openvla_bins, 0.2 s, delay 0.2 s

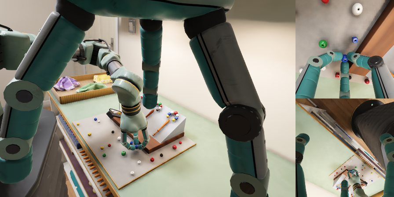R -9 33 141, -7 91 41, -79 -30 54, 142, tips 0 -82 147, 71 41 147, -71 41 147. L -41 167 627, 7 86 50, -10 -50 86, 12, tips 0 14 146, 12 -7 146, -12 -7 147. Base. Camera 448, 7 -91 -41

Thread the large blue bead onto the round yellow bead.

128 128 128 128 128 128 255 128 128 128 128 128 128 128 128 128 126 112 123 128 130 129 0 128 128 128 128 128 128 128 128 128 128 128 128
